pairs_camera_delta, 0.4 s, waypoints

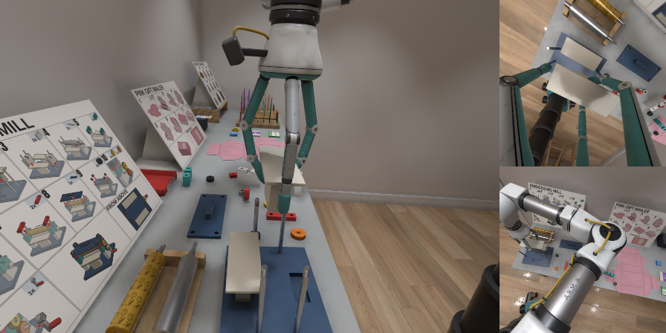R 41 17 385, -6 92 38, -1 -38 92, 61, tips 0 -76 199, 15 7 200, -16 8 201. Base. Camera 364, 5 -92 -38

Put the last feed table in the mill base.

position x=+49 y=+91 z=+0 rotation rx=+0.0 ry=-0.5 rz=-1.0 grip=-15 thumb thumb_x=+0 thumb_y=+1 thumb_z=+0 index index_x=-20 index_y=-2 index_z=-7 middle middle_x=+21 middle_y=-3 middle_z=-6 | base forward=+0 left=+0 turn_left=+0.0
